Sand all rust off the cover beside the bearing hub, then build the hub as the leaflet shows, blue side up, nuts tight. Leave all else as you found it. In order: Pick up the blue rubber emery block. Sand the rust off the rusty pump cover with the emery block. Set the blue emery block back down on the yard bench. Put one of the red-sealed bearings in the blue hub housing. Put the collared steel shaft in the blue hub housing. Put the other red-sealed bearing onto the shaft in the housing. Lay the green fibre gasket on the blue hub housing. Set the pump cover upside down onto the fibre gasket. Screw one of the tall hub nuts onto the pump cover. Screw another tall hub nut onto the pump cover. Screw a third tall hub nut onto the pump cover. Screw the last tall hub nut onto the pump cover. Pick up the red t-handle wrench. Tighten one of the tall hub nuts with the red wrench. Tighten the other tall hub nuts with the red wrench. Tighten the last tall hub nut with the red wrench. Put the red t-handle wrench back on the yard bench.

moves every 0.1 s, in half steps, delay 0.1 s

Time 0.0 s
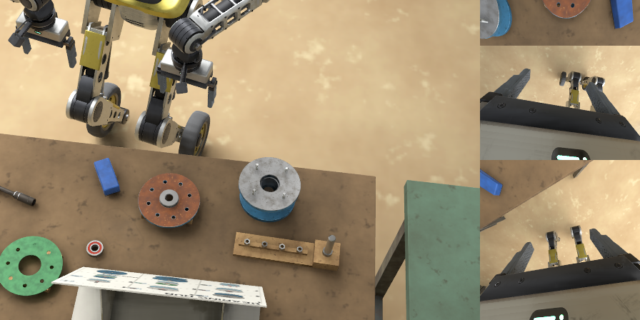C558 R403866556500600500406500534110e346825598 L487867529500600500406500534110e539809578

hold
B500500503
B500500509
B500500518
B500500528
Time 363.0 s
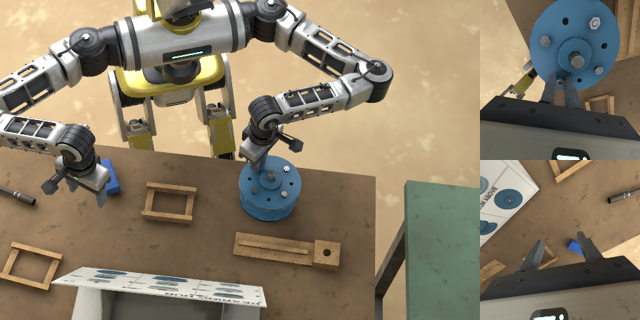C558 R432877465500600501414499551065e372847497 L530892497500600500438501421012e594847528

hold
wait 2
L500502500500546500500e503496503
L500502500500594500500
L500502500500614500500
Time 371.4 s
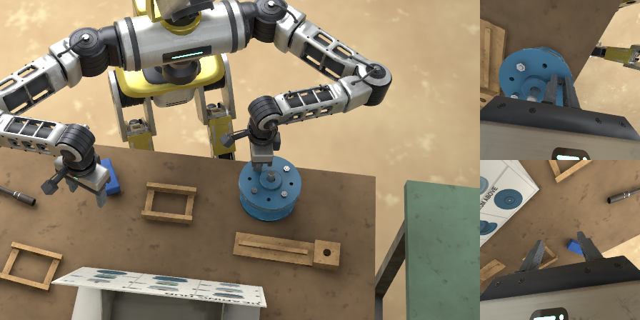C558 R432877466500600501414499551065e372848497 L529893497499600499516501599012e594850528

L505500497499614498500
L505500497499614498500
L505500497499612498500e500496500
L505500497499612498500
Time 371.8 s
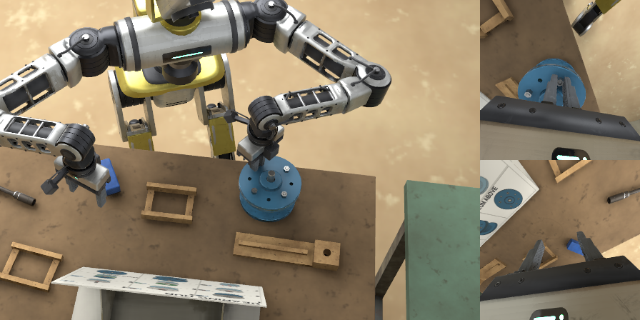C558 R432877466500600501414499551065e372847497 L529893497499600500584500554012e594851528

L503500497498614500500
L503500497498606500500
L503500497498566500500
L503500497498526500500
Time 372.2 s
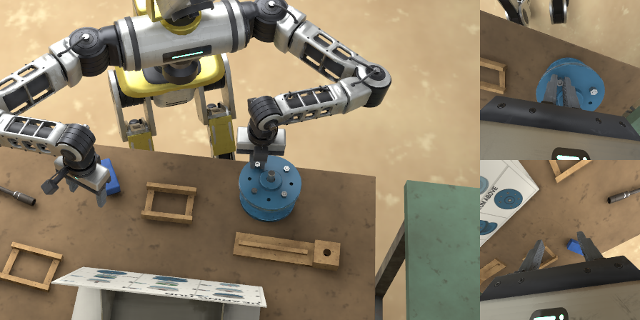C558 R432877466500600501414499551065e372847497 L529893497500600500599501487012e594851528

hold
hold
L500500500500500500500
hold
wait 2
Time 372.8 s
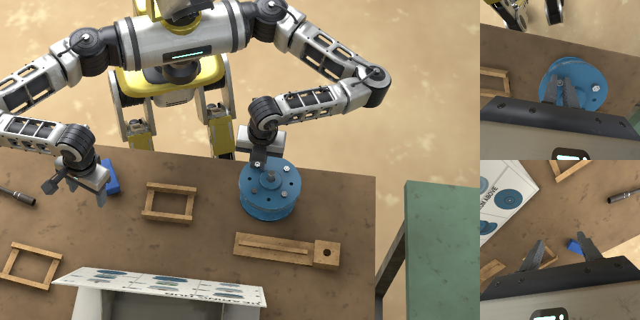C558 R432877465500600501414499551065e372847497 L529893497500600500599501484012e593851528

L500500500500500500514
L500500500500500500508
hold
hold
hold
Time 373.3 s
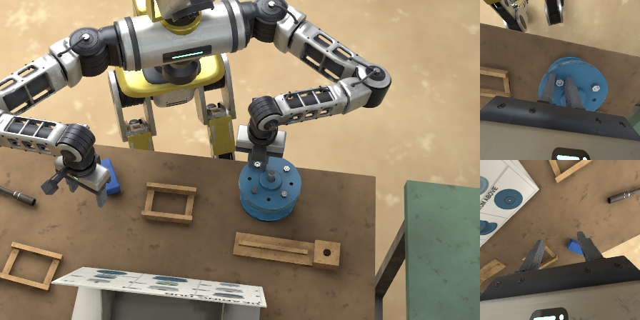C558 R432877465500600501414499551065e372847497 L529893497500600500599501484020e593851528

hold
L500500500500496500500
L500500498498460500500
L500500498498416500500
L500500498500392500500
L500500500500386500500
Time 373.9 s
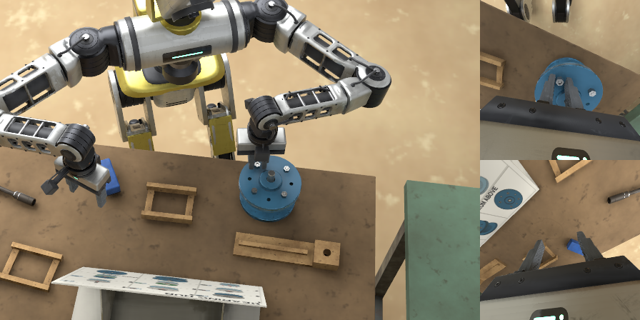C558 R432877466500600501414499551065e372847497 L529893497500600499599500514020e594851528

L500500500500386500500
L500500500500386500500e502492500
L500500498500386500500
L502500499500386500500
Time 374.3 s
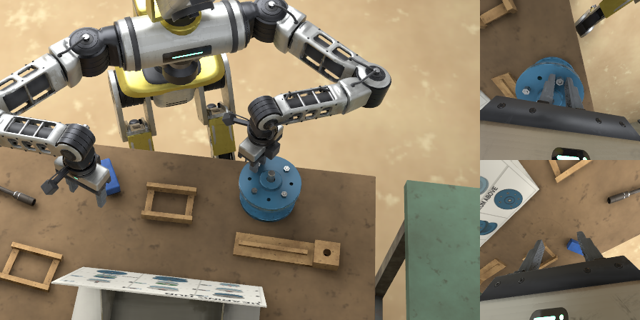C558 R432877466500600501414499551065e372848496 L529893497500600499547500588020e594851528

L500498500500386502500
L500500500500386502500
L498500500500386500500
L500500500500386500500
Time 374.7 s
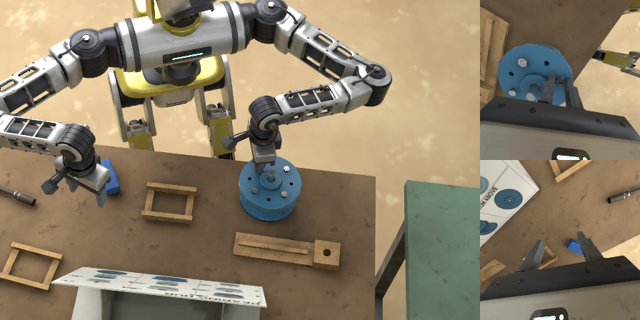C558 R432877466500600501414499551065e372848496 L530893496500600499476501597020e594851528

L500500500500388500500e500492500
L500500500500386500500
L500500500500386502500
L500502500500386502500
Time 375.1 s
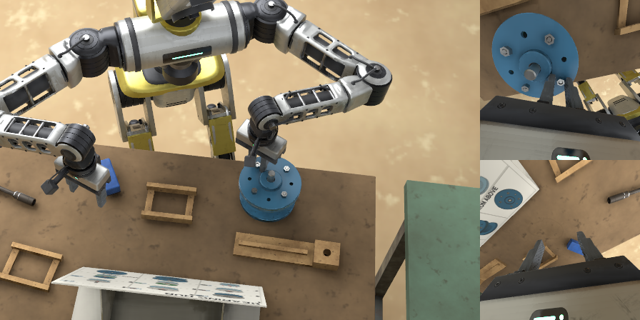C558 R432877466500600501414499551065e372848497 L530893497501600499412501547020e594849528

L500502500500386500500
L500500500500386500500
L500500500500386500500e502492500
L500498500500390502500
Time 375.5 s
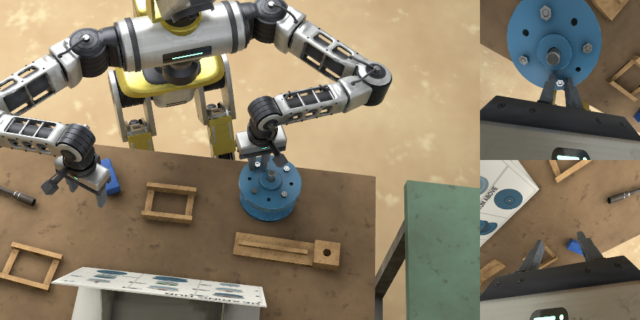C558 R432877465500600501414499551065e372848497 L530893497501600500410500456020e594849528

L500500500500424502500
L500500500500468500500
hold
hold
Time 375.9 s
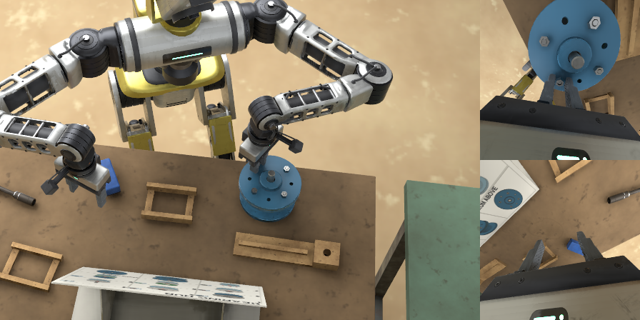C558 R432877466500600501414499551065e372848497 L530893497500600500438500421020e594849528

L500500502500500500480
hold
hold
L500500500
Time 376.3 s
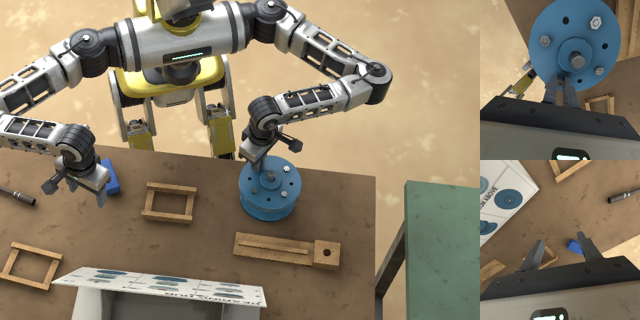C558 R432877465500600501414499551065e372848497 L530893497501600500438500421012e594849528

hold
hold
L500500500500548500500
L500500500500594500500
L500500500500612500500
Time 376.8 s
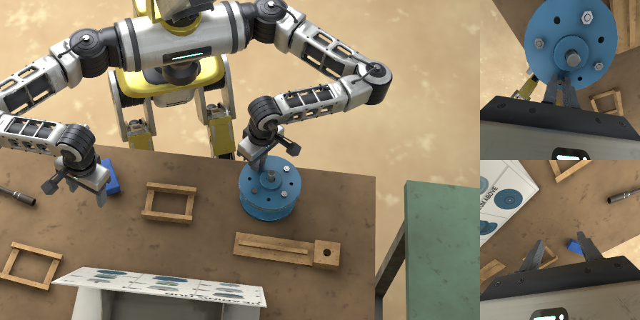C558 R432877465500600501414499551065e372848497 L530893497500600499416500446012e594849528

L500500500500612500500e498498500
L502500500500614500500
L502500500500614498500
L502500500500614498500
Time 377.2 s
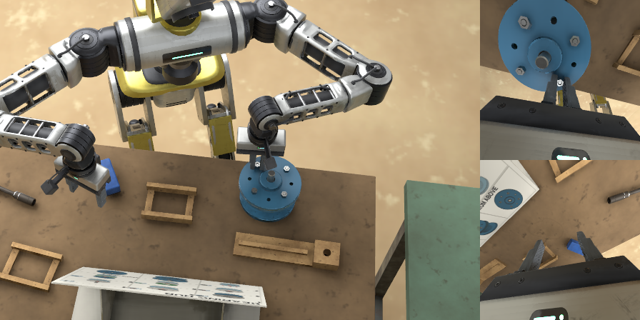C558 R432877465500600501414499551065e372848497 L530893497500600499401500516012e594849528

L502500500500614498500
L502500500500614498500e502498500
L504500501500614498500
L504500501500614498500
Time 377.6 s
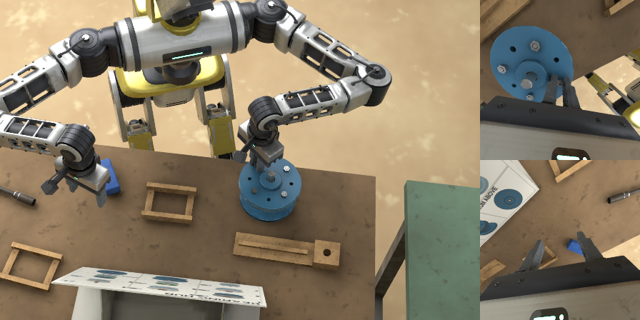C558 R432877466500600501414499551065e372848497 L529893497500600499446500584012e594850528

L504500499499614498500
L504500499499612498500
L504500499499612498500e503498503
L504500499499614498500
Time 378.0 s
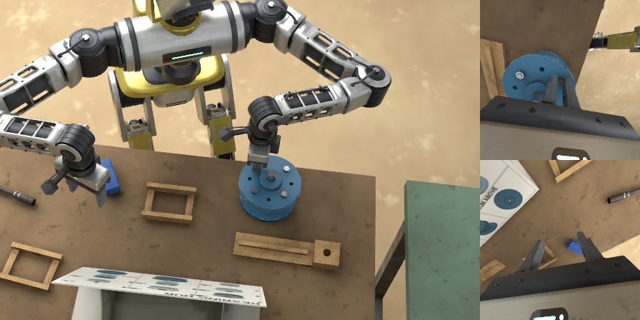C558 R432877466500600501414499551065e372848497 L529893497500600500526501597012e594851528

L504500499499614498500
L504500499499614498500
L504500499498614500500
L503500497498612500500
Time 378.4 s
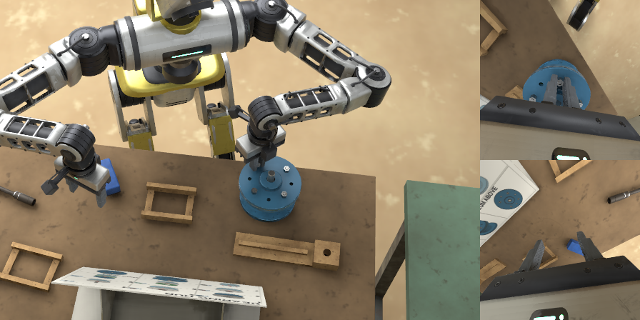C558 R432877466500600501414499551065e372847497 L529893497499600500594501535012e594852528

L503500497499604498500
L502500499499568498500
hold
L502500499500504500500
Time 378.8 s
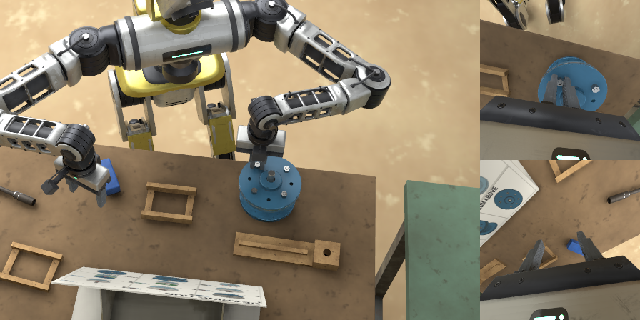C558 R432877465500600501414499551065e372847497 L529893497500600500599500486012e593852528

hold
hold
L502500499500498500515
L502500499500498500508
hold
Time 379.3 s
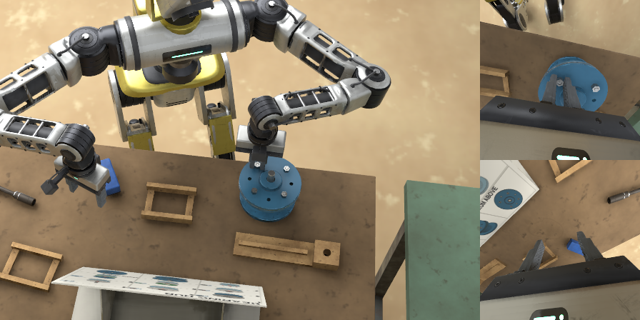C558 R432877465500600501414499551065e372847497 L529893497500600500599500486020e594852528

hold
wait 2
L500500500500492500500
L498500500500454500500e502492500
L498500500500412500500
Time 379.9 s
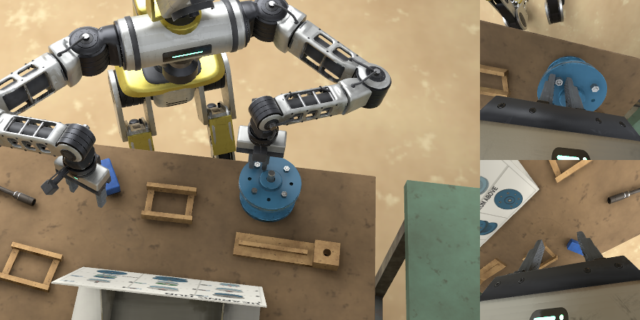C558 R432877465500600501414499551065e372847497 L529893497500600500600500492020e594852528

L500498500500392500500
L500500500500386500500
L500500500500386500500
L500500500500386500500e502494500
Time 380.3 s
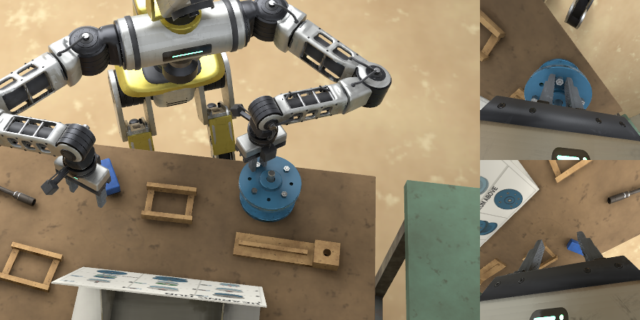C558 R432877466500600501414499551065e372847497 L529893497500600499576501565020e594852528

L500500500500386500500
L500500500500386500500
L500500500500386502500
L500500500500386502500
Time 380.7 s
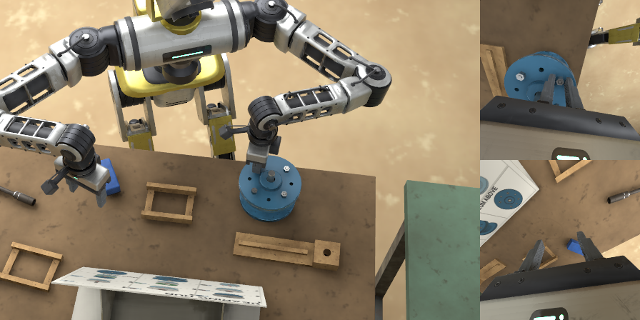C558 R432877466500600501414499551065e372847497 L529893497500600499513501599020e594851528

L500500500500386500500e502492500
L500500500502386500500
L500500500500386500500
L500500500500386500500
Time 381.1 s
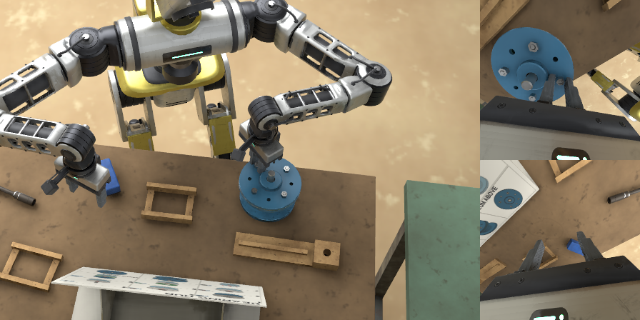C558 R432877466500600501414499551065e372847497 L530893497500600500427501569020e594850528

L500500500500388502500
L500500500500386502500
L500500500500386500500e502492500
L500500500500386500500
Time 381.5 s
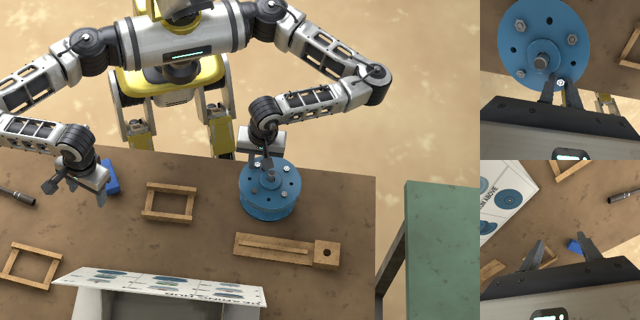C558 R432877465500600501414499551065e372847497 L530893497500600499400500503020e594850528

L500500500500386500500
L500500500500394502500
L500500500500434502500
L500500500500474500500
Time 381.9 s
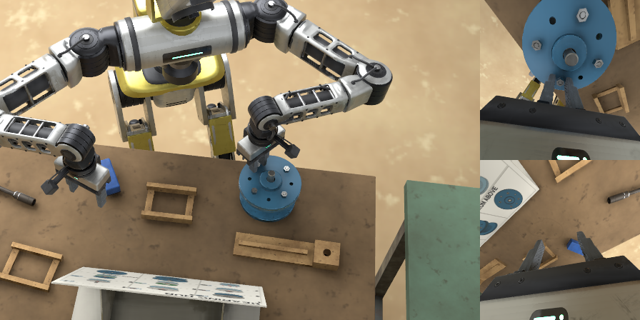C558 R432877466500600501414499551065e372847497 L530893497500600500430500429020e594849528

hold
hold
hold
L500500500500502500480
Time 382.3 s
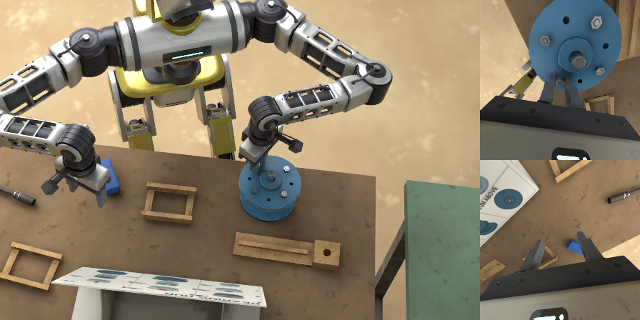C558 R432877465500600501414499551065e372847497 L530893497500600500438500421020e594849528

hold
hold
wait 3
L502500500500546500500
L502500500500592500500e501498502
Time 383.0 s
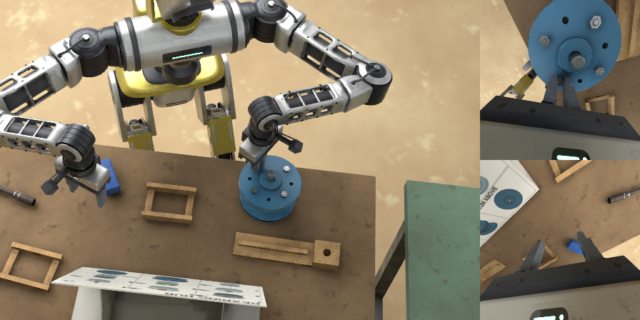C558 R432877465500600501414499551065e372847497 L530893497500600500435500424012e594849528

L500500500500612500500
L500500500500614500500
L502500500500614498500
L502500500500614498500
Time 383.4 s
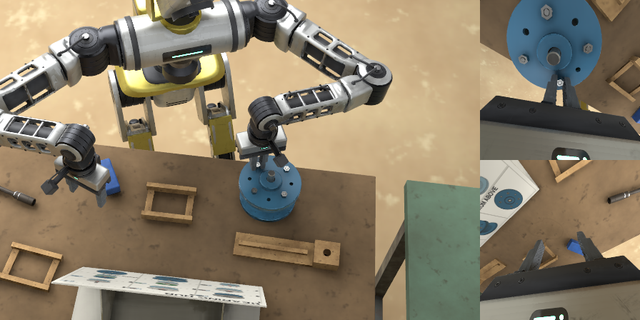C558 R432877465500600501414499551065e372847497 L530893497500600500400500495012e594850528

L502500500500614498500
L502500500500614498500
L502500500500614500500e500496500
L502500500498614500500
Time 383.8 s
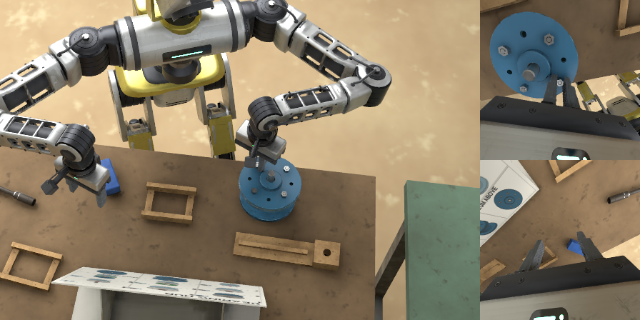C558 R432877465500600501414499551065e372847497 L529893497500600500422500563012e594851528

L502500500499614498500
L502500499499614498500
L502500499500614498500
L502500499500614498500e502498500
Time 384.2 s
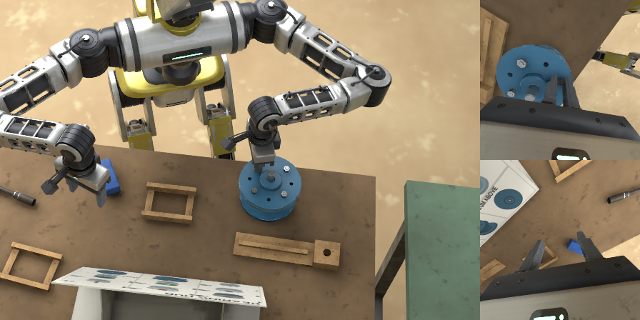C558 R432877466500600501414499551065e372848497 L529893497500600499506501600012e593851528

L502500499498612500500
L502500499498612500500
L502500499498614500500
L503500497498614500500
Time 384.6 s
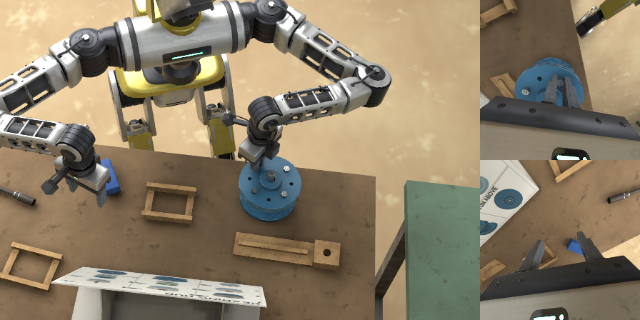C558 R432877466500600501414499551065e372848497 L529893497500600500578501563012e594852528

L503500497498614500500e498496500
L503500497498606500500
L503500497498566500500
L503500497498524500500
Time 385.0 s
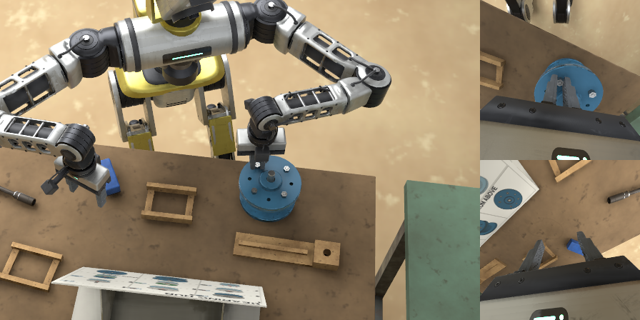C558 R432877466500600501414499551065e372848496 L529894497499600500599501490012e594852528

hold
hold
L500500500500500500500
hold
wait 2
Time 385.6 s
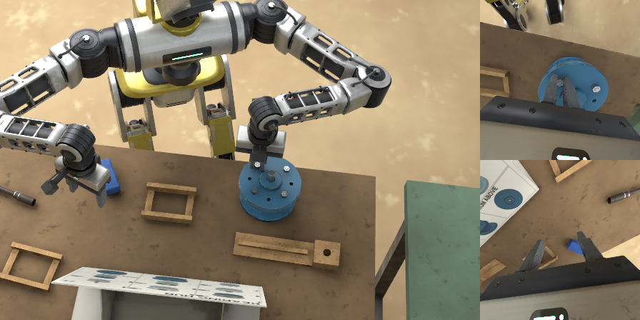C558 R432877465500600501414499551065e372848496 L529894497499600500599501485012e594852528

L500500500500500500514
L500500500500500500508
hold
hold
hold
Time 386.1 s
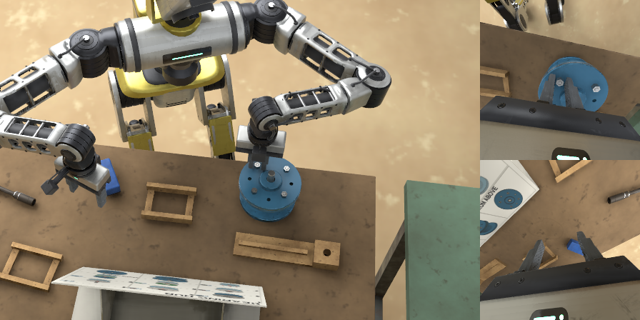C558 R432877466500600501414499551065e372848496 L529894497499600500599501485020e594852528

hold
L500500500500496500500
L500500498500460500500
L502500499498418500500
L502500499500394500500
L500500500500386500500
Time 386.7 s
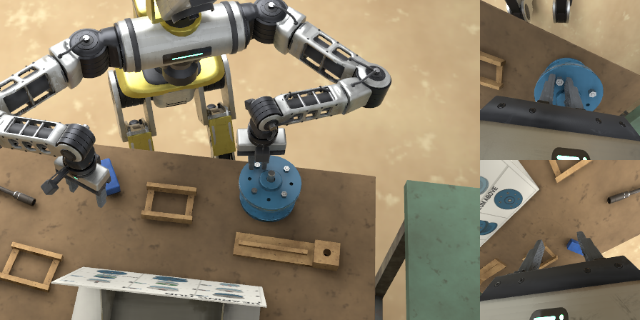C558 R432877465500600501414499551065e372848496 L529894497500600499597501524020e594852528

L498500500500386500500
L498500500500386500500e502492500
L500500500500386500500
L502500500500386500500
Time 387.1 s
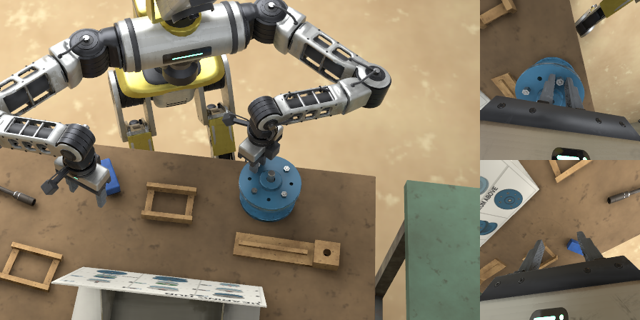C558 R432877465500600501414499551065e372848497 L529894497500600499556501583020e594851528

L500502500500386502500
L500500500500386502500e503494503
L500500500500386500500
L500500500502386500500
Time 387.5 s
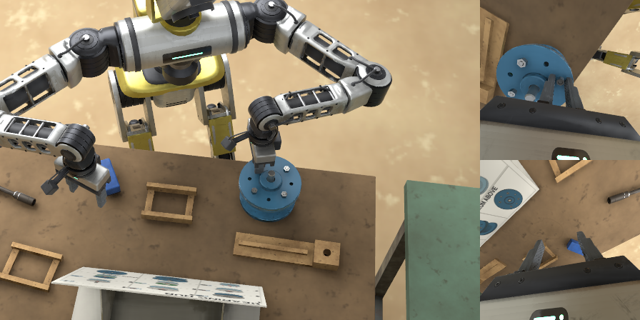C558 R432877466500600501414499551065e372848497 L530894497500600499476501597020e594850528

L500500500501386502500
L500500500500386502500
L500500500500386500500e500492500
L500500500500386500500
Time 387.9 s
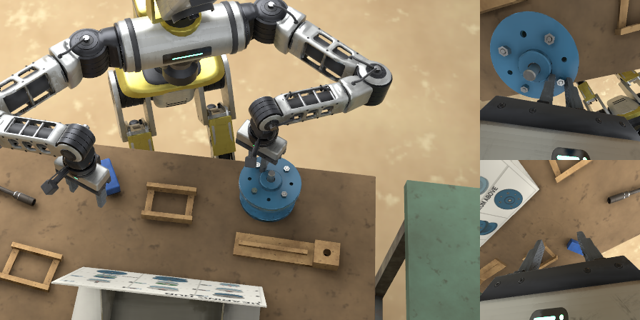C558 R432877466500600501414499551065e372848496 L530894497500600499412500547020e594850528

L500500500500386500500
L500500500500388500500
L500500500500388500500
L500500500500390502500e502492500
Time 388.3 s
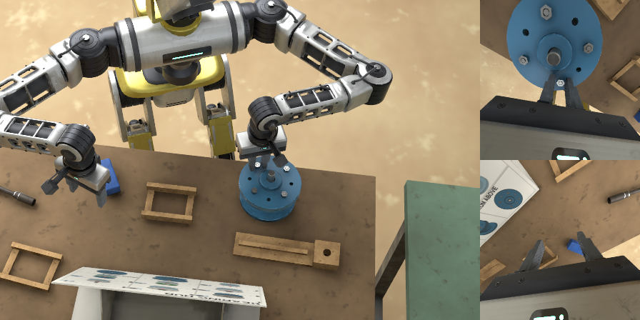C558 R432877466500600501414499551065e372848497 L530894497501600500410500456020e594849528

L500500500500424502500
L500500500500468500500
L500500500500492500500
hold
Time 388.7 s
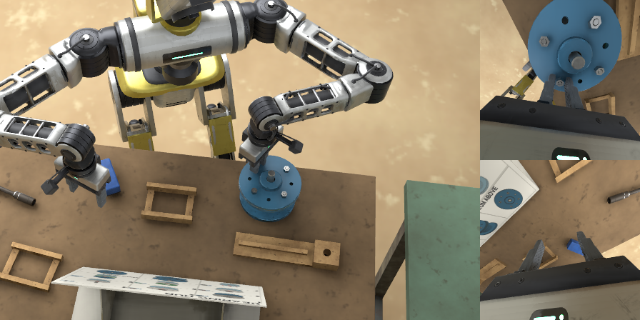C558 R432877465500600501414499551065e372848497 L530894497500600500438500422020e594848528

hold
L500500500500502500480
hold
hold
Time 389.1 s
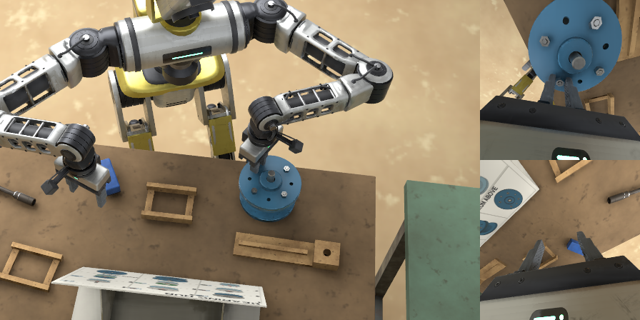C558 R432877465500600501414499551065e372848497 L530894497500600500438500422012e594848528

hold
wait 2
L500500502500544500500
L500500502500586500500
L500500502500604500500
